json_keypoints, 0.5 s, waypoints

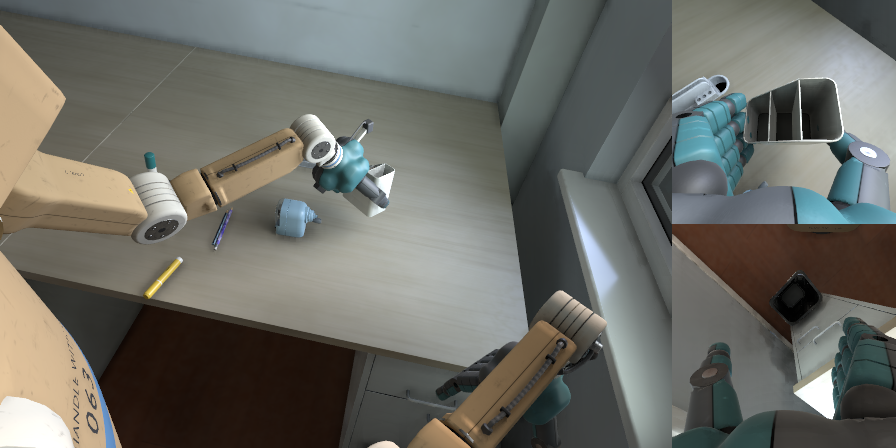R 662 -241 838, 0 0 -100, 0 100 0, 156, tips 0 -96 181, 43 93 184, 14 93 184, -14 93 184, -43 93 184. L 799 339 881, 67 7 -74, 10 -99 0, 101, tips 0 64 180, 43 -63 183, 14 -63 183, -14 -63 183, -43 -63 183. Camera 132 -358 1616, 48 56 -67, 82 -57 11
{"right": {"points": [662.1, -241.2, 958.5, 661.7, -329.7, 838.7, 661.7, -153.3, 838.3], "thumb": [0.0, -95.8, 180.6], "index": [42.7, 92.9, 183.7], "middle": [14.2, 92.9, 183.7], "ring": [-14.2, 92.9, 183.7], "little": [-42.7, 92.9, 183.7]}, "left": {"points": [718.1, 330.4, 969.7, 804.8, 278.7, 881.1, 792.3, 398.8, 881.1], "thumb": [0.0, 63.8, 180.3], "index": [42.7, -62.8, 183.4], "middle": [14.2, -62.9, 183.4], "ring": [-14.2, -62.9, 183.4], "little": [-42.7, -62.8, 183.4]}}

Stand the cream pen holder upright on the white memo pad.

{"right": {"points": [661.9, -241.2, 958.8, 661.7, -329.7, 839.0, 661.5, -153.3, 838.5]}, "left": {"points": [667.3, 371.5, 1010.6, 747.0, 317.4, 921.5, 748.2, 423.2, 921.2], "thumb": [0.0, 43.4, 179.5], "index": [42.7, -52.8, 183.6], "middle": [14.2, -51.8, 183.6], "ring": [-14.2, -51.8, 183.6], "little": [-42.7, -52.7, 183.6]}}
